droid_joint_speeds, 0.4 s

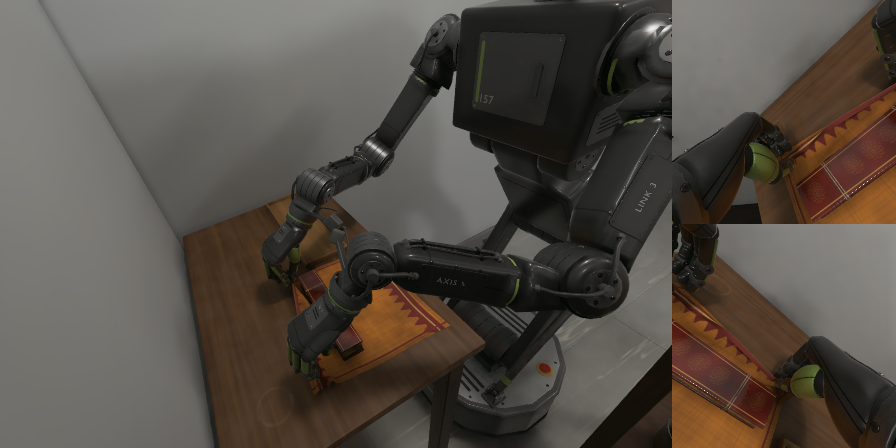R joints 35 14 -35 86 10 -71 30, 590 -105 41, 7 1 -100, 99 8 7, 0, tips 14 41 126, 21 52 126, 3 51 126, -13 47 121, -28 49 110. L joints 39 12 -34 79 17 -71 23, 607 98 49, 2 -2 -100, -99 15 -2, 11, tips 15 -34 124, 21 -59 126, 4 -60 126, -12 -60 122, -28 -61 109. Torso joints 449. Base. Camera 655 413 549, -29 -75 -60, -88 46 -14

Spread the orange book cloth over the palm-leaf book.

[0.00, 0.00, 0.00, 0.00, 0.00, 0.00, 0.00, 1.00, 0.000, 0.000, 0.000, 0.000, 0.000, 0.000, 0.000, 0.000, 0.000, 0.000, 0.000, 0.000, 0.000, 0.000, 0.000, 0.11, -0.10, -0.01, -0.23, 0.19, 0.06, -0.19, 0.87, 0.000, 0.000, 0.000, 0.000, 0.006, -0.003, 0.000, 0.000, 0.000, 0.000, 0.000, 0.000, 0.000, 0.000, 0.000, 0.000, 0.000, 0.000, 0.000]
